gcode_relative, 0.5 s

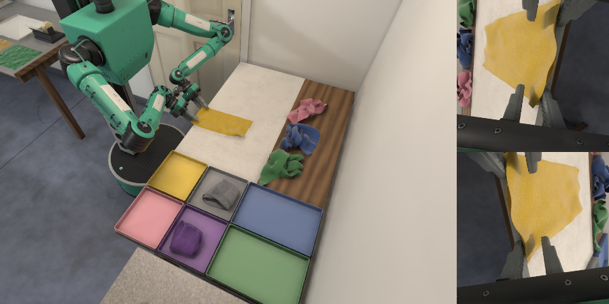R 444 -25 21, 78 12 -61, 61 0 79, 26. L 442 82 21, 78 -12 -61, -62 0 -79, 26. Base. Camera 1021 -842 1013, -26 56 -79, 91 42 0

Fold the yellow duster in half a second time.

T1 G91 G1 X-1.4 Y-0.2 Z-0.1 A0.0 B0.0 C0.0 S28.8
T2 G91 G1 X-3.0 Y-0.2 Z0.1
